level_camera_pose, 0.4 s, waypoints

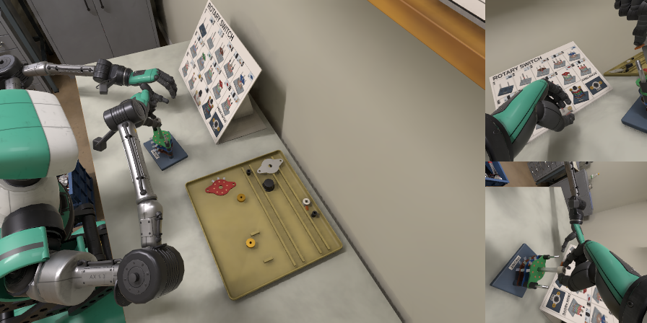R -236 651 600, 40 85 33, -57 -6 82, 6, tips 16 33 124, 16 63 125, 6 45 63, -10 43 56, -22 42 51. L -235 728 778, 64 75 -16, -77 63 -14, 20, tips 15 -30 124, 21 -64 125, 4 -65 125, -12 -65 122, -27 -67 109. Base. Camera 806, 2 82 58, 100 -2 0
R441663400540585533443494582006t500500500i500500500m500500500r500500500l500500500 L441682445564575484423563486020t500500500i500500500m500500500r500500500l500500500 B500500500

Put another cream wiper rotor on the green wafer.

R441664400540585534443494582000t501511497i501491497
